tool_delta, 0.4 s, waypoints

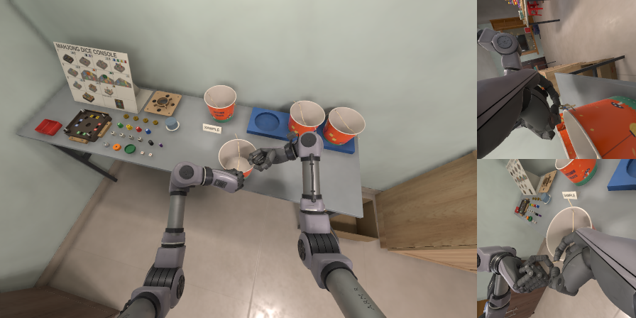R 50 606 286, -75 20 -63, -43 57 70, 4, tips 16 33 108, 22 60 110, 5 44 74, -11 40 66, -27 37 59. L 7 646 273, 57 50 65, -71 -10 70, 0, tips 14 -42 108, 21 -48 109, 5 -45 63, -12 -43 56, -28 -40 51. Base. Head 0 62. Camera 1596, 0 88 47, 100 0 0

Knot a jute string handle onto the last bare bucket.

R509518494502460465500t500500500i500500500m500500500r500500499l499500500 L512491497496461545500t502493497i499506496m500500500r500500500l500500500 B500500500
